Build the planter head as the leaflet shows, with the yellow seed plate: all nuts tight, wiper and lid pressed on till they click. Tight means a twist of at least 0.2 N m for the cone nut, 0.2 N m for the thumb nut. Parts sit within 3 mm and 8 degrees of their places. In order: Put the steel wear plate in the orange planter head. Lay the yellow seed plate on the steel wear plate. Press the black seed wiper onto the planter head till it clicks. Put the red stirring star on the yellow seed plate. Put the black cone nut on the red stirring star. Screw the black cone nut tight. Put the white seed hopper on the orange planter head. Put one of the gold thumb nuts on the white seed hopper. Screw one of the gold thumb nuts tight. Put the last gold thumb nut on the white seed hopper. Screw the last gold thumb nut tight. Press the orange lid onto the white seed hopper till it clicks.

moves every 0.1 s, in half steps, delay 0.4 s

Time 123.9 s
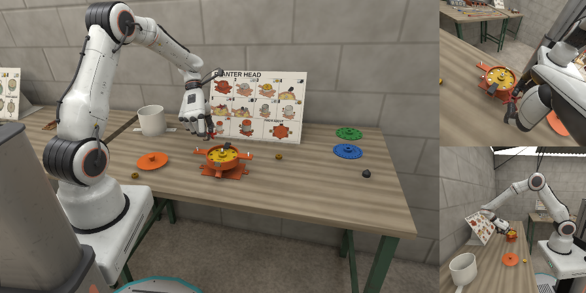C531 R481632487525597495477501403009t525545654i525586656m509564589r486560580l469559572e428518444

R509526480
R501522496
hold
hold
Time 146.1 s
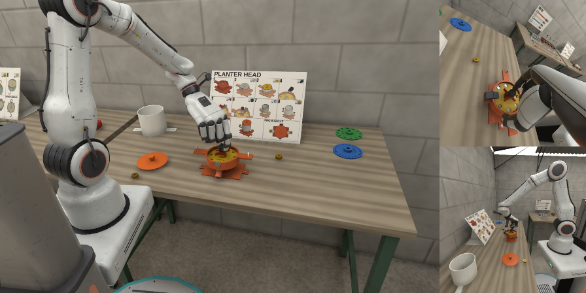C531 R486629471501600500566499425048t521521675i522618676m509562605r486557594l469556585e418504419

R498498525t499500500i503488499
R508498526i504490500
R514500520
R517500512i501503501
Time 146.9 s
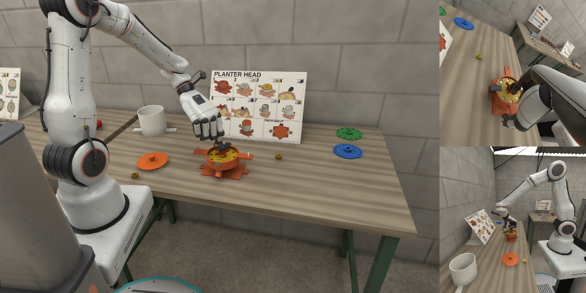C531 R481628476501600500566500425040t520521676i522602675m509562605r486557594l469556585e417505422

R515502482i498512500
R509502475i497514500
R502502471i496514500
R494500468i496511500
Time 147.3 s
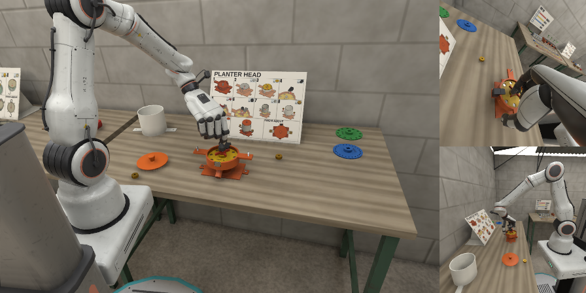C531 R485628478500600500566500425041t521521676i523603676m509562605r486557594l469556585e419506424

R487500472
R483498481i498498500
R482498490i499496500
R482498496i500495500
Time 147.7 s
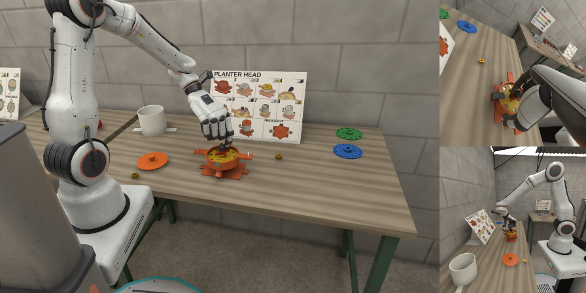C531 R488629476500600501567500426045t521521676i523612676m509562605r486557594l469556585e419505422

R480500502t499500500i501494500
R482500509i502492500
R485498514i502491500
R491498520t501500500i503490500
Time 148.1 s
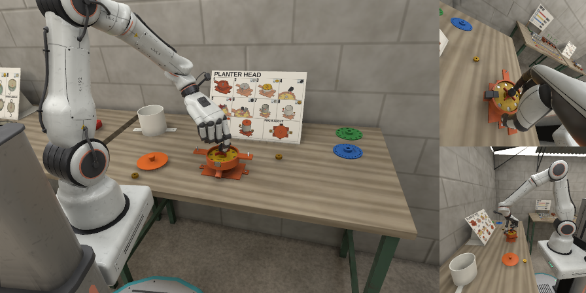C531 R485629470500600501567500425049t521521676i519620676m509562605r486557594l469556585e417504418

R498498525i503489500
R508498526i504489500
R516498527t498500500i504491500
R522500523i504496500
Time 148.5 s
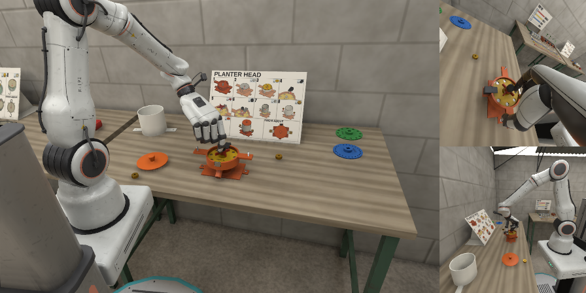C531 R481629471500600500566500425049t520521676i519619676m509562605r486557594l469556585e416504419

R522502510t499500500i502503501
R523502500t501500500i501505501
R522500493t502500500i500507501
R517500487i499509501
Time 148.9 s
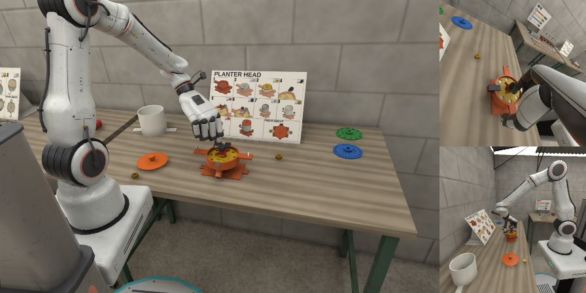C531 R480628475500600500565500424042t521521676i520605676m509562605r486557594l469556585e417505422

R515500482i498512501
R511500476i497513501
R504500470i497515500
R495500471i496513500
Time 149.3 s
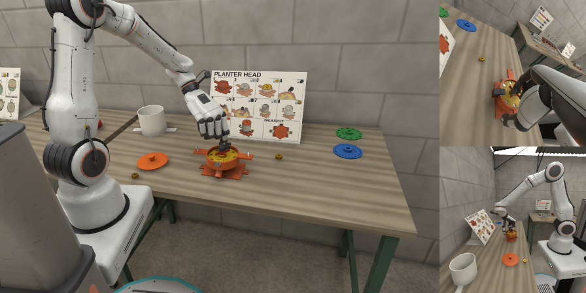C531 R485629477500600500566500425040t521521676i524602676m509562605r486557594l469556585e419506424

R488500474i496507499
R483500483i497500500
R481500489i499497500
R480498495i500495500
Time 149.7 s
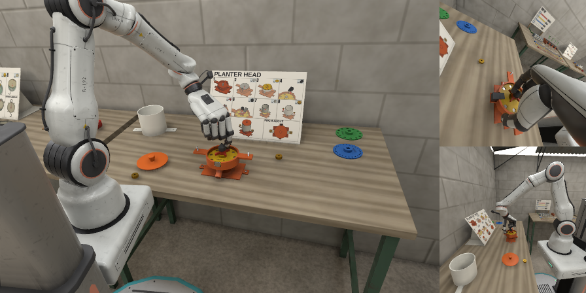C531 R488629475500600501567500426045t522521676i524612677m509562605r486557594l469556585e419505421

R480498502t499500500i501494500
R482498509t498500500i501493500
R486500514i501492500
R491500518i502490500
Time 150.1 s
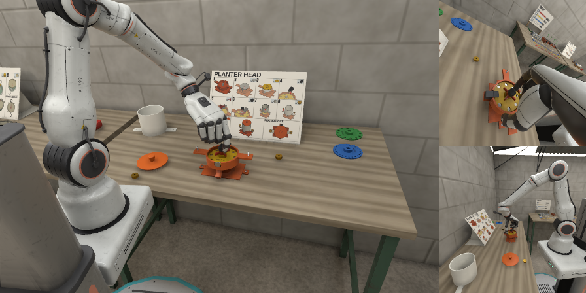C531 R485629471500600501567500425049t521520676i519620676m509562605r486557594l469556585e417504419

R498498523i503489500
R506498525i504488500
R514498526i504488500
R524500523i504494500
